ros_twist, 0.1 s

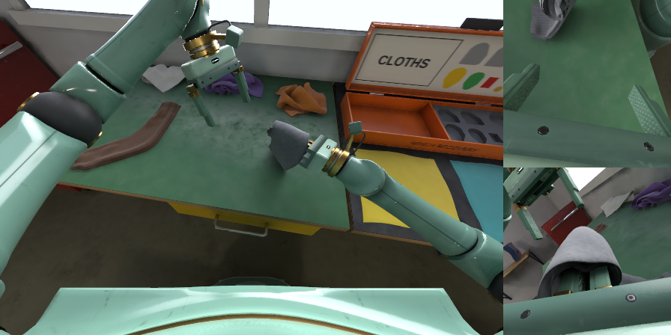R 490 -84 938, 60 80 4, 74 -54 -41, 7. L 532 56 982, -29 -31 -91, -73 68 0, 109. Base. Head 0 57. Camera 169 0 1280, 54 0 -84, 0 -100 0

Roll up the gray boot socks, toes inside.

right_twist: {linear: {x: -0.005, y: 0.010, z: -0.001}, angular: {x: 0.44, y: 0.59, z: 0.07}}
right_gripper: {position: 0.000}
left_twist: {linear: {x: 0.000, y: 0.000, z: 0.000}, angular: {x: 0.00, y: 0.00, z: 0.00}}
left_gripper: {position: 0.109}
cmd_vel: {linear: {x: 0.000, y: 0.000}, angular: {z: 0.00}}
head: {pan: 0.00, tilt: 0.00}
